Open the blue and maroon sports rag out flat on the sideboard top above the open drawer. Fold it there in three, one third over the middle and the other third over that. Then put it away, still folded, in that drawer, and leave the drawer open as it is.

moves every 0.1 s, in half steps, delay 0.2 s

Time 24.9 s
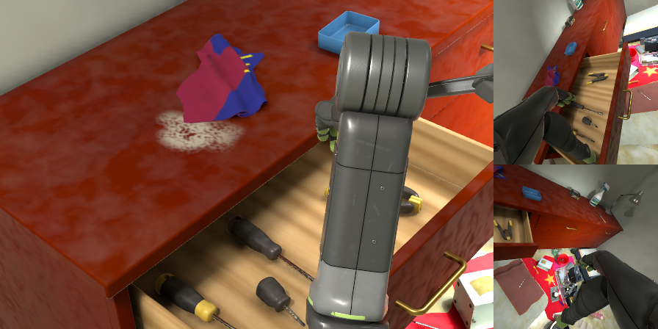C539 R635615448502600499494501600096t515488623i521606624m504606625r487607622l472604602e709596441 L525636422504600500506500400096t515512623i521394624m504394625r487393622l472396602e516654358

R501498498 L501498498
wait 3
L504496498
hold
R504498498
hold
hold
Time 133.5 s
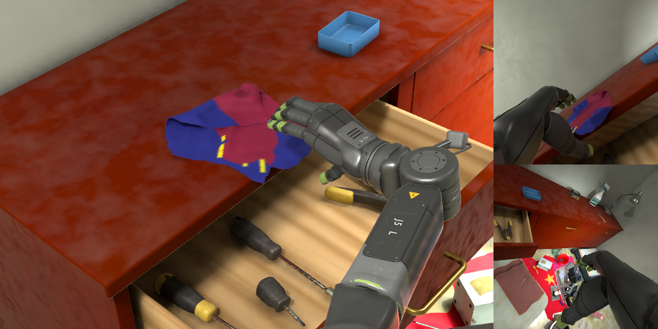C539 R635615448502600499494501600096t515488623i521606624m504606625r487607622l472604602e709596441 L509668476453570554549571450079t515499625i521405625m504404625r487404622l472403606e515652364

L471512525t500493500i500501500m500501500l500503501
L475494523502500501500t500499500i500503500m500502500r500502500
L479480517t500496500
L488464509t500502500i500501500
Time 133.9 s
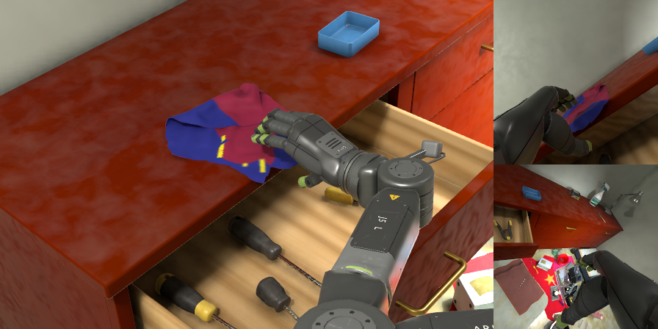C539 R635615448502600499494501600096t515488623i521606624m504606625r487607622l472604602e709596441 L502673481453570554549572451072t515494625i521408626m504408625r487410622l472407608e515648368

L496462502m500501500
L501474498
hold
hold
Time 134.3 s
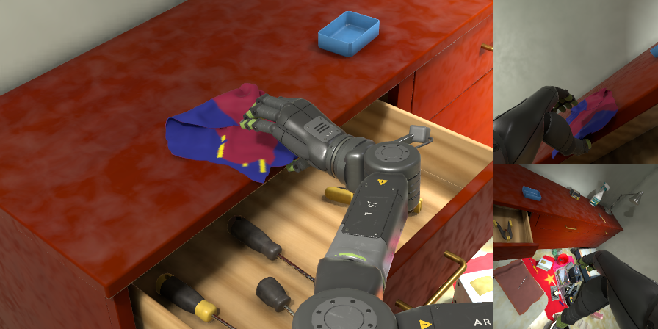C539 R635615448502600499494501600096t515488623i521606624m504606625r487607622l472604602e709596441 L500668483453569554549572451070t515495625i521410626m504410625r487410622l472408608e515647369

L505498496t500499500i500501500m500501500r500501500l500503501
L508500493t500496500i500504500m500505500r500505500l500509501
L509500492
L508502493t500496500i500504500m500505500r500505500l500506500
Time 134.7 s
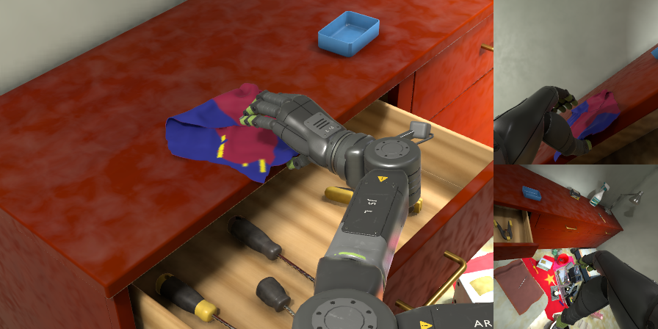C539 R635615448502600499494501600096t515488623i521606624m504606625r487607622l472604602e709596441 L500667483452569554549572451070t515495625i521411626m504411625r487410622l472409608e515648368

L508500493t500496500i500505500m500505500r500505500l500505500
L508502493t500496500i500505500m500505500r500505500l500506500
L508500493t500496500i500505500m500505500r500505500l500506500
L508502493t500496500i500505500m500505500r500505500l500506500
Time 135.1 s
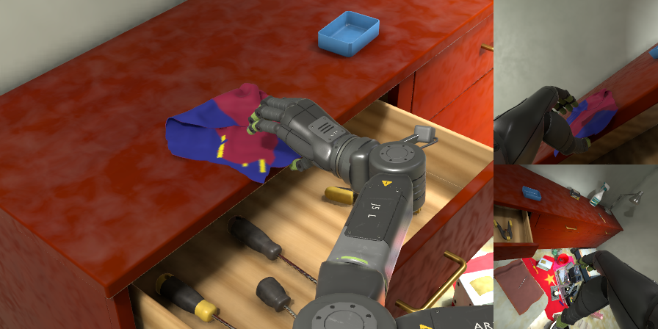C539 R635615448502600499494501600096t515488623i521606624m504606625r487607622l472604602e709596441 L501668482453569554549572451058t515490625i521417626m504417625r488417622l472419609e515648368

L508500493t500496500i500505500m500505500r500505500l500506500
L506500495t500496500i500505500m500505500r500505500l500506500
L506500495t500496500i500505500m500505500r500505500l500505500
L508502493t500495500i500505500m500505500r500505500l500505500
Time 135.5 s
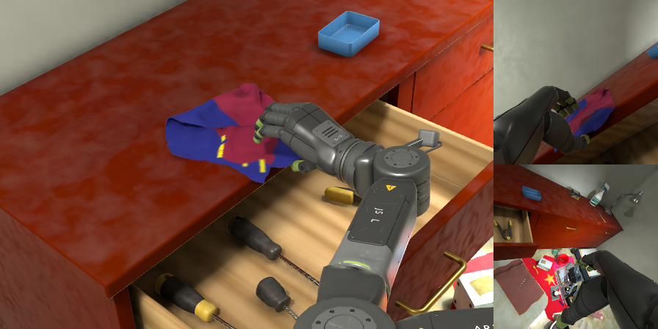C539 R635615448502600499494501600096t515488623i521606624m504606625r487607622l472604602e709596441 L503669481452569554549572451048t515486625i521423626m504424625r488423622l472427609e515649367

L508502493t500495500i500506500m500505500r500505500l500505500
L508502493t500495500i500506500m500505500r500505500l500505500
L508502493t500495500i500506500m500505500r500505500l500505500
L506500495t500495500i500506500m500505500r500505500l500505500
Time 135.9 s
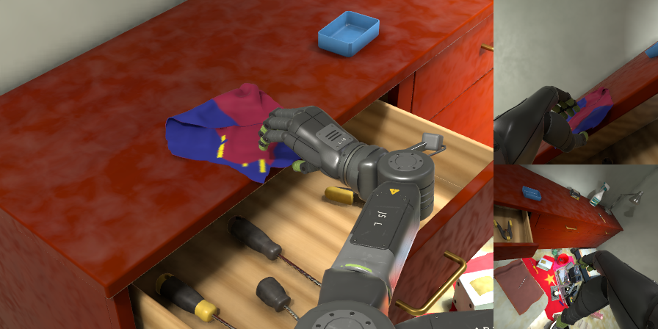C539 R635615448502600499494501600096t515488623i521606624m504606625r487607622l472604602e709596441 L504670480453569555549572451036t515480625i521430626m504430625r488430622l472434609e515649367

Lt500495500i500506500m500505500r500505500l501505500
L502496497t499495500i500506500m500505500r500505500l501505500
Lt499494500i500506500m500505500r500505500l500505500
Lt500494500i500506500m500505500r500505500l500505500
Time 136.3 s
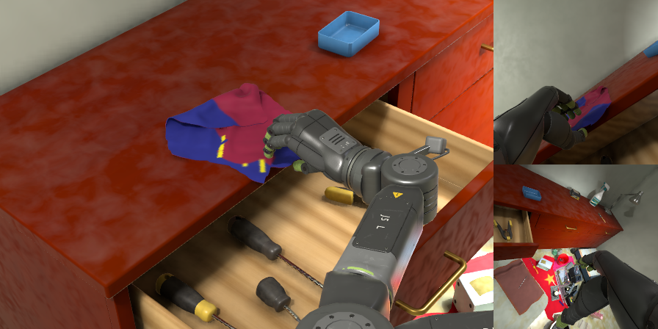C539 R635615448502600499494501600096t515488623i521606624m504606625r487607622l472604602e709596441 L505671479453569554549572451023t516474625i521437626m504436625r488436622l472440609e515650366

Lt500494500i500506500m500505500r500506500l500505500
Lt500494500i500506500m500505500r500506500l500505500
Lt500494500i500506500m500505500r500506500l500505500
Lt500494500i500507499m500505500r500506500l500504500
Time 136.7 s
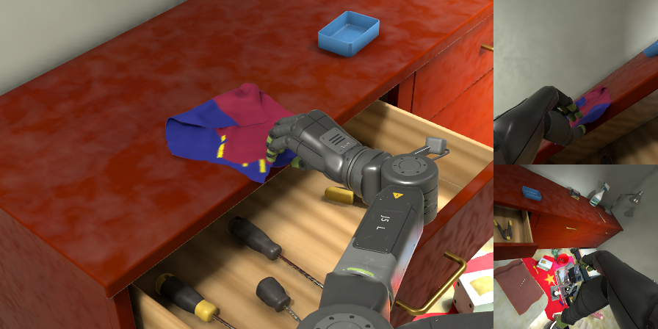C539 R635615448502600499494501600096t515488623i521606624m504606625r487607622l472604602e709596441 L505671479453569554549572451009t515467625i521444626m504442625r488443622l472446609e515650366

Lt500494500i500507498m500505500r500506500
Lt500494500m500505500r500506500
Lt500492499m500505499
Lt501492498m500501499
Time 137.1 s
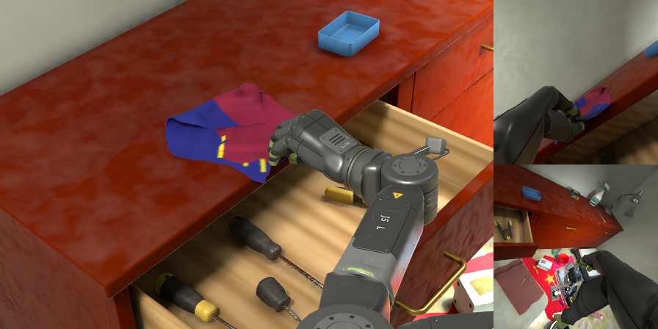C539 R635615448502600499494501600096t515488623i521606624m504606625r487607622l472604602e709596441 L505670479453569554549572451000t515463625i521449626m504448626r487449622l472450609e515650366

Lt501487495i499508497m500502498
Lt502482493i498511496m500504498
Lt502481493i498512496
hold
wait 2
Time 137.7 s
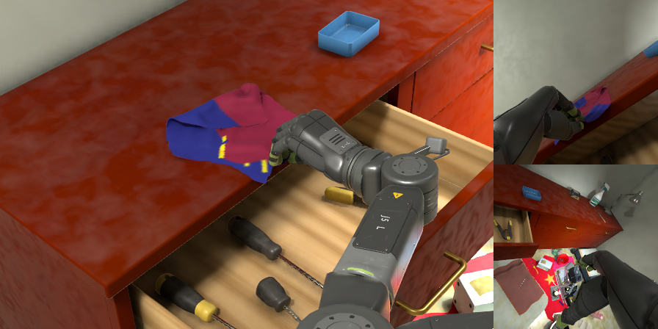C539 R635615448502600499494501600096t515488623i521606624m504606625r487607622l472604602e709596441 L505670479452569554549572451000t513461625i522449626m504451625r488453622l472451609e515650366

hold
hold
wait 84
L495472504490500487500
L488450509480500477500
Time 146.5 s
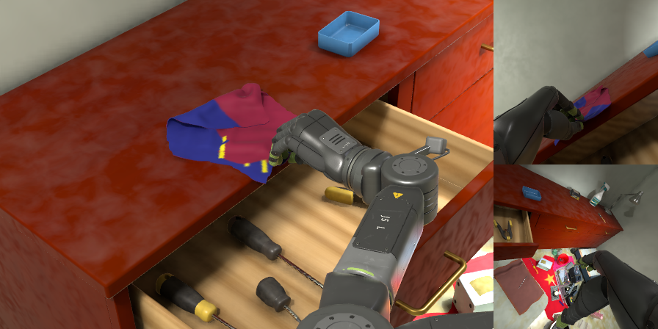C539 R635615448502600499494501600096t515488623i521606624m504606625r487607622l472604602e709596441 L505670479452569554549572451000t513461625i522449626m504451625r488453622l472451609e515650366

L486442515475500471500
L484454518473500469500
L481460521475500471500
L480464520475500471500
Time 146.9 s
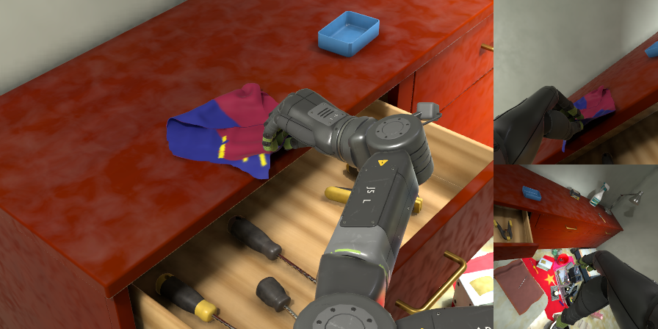C539 R635615448502600499494501600096t515488623i521606624m504606625r487607622l472604602e709596441 L502663482465583544560556442000t513461625i522449626m504451625r488453622l472451609e515644370

L479468521475498471500
L476472522476498469500
L473476525476498469500
L471480528476500469500
